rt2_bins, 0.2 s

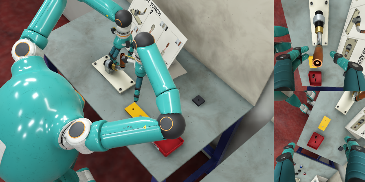R 387 -153 1105, 0 -1 -100, 80 60 0, 126, tips 0 -75 146, 12 74 147, -12 74 147. L 449 82 995, -4 -1 -100, 100 0 -4, 56, tips 0 37 145, 12 -36 146, -12 -36 147. Base. Camera -132 -826 2233, 35 47 -81, 82 -57 2

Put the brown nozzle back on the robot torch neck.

0 128 128 128 128 128 128 0 128 128 128 128 128 128 128 128 128 128 130 141 128 128 128 115 128 132 128 128 124 128 128 124 128 128 128 128
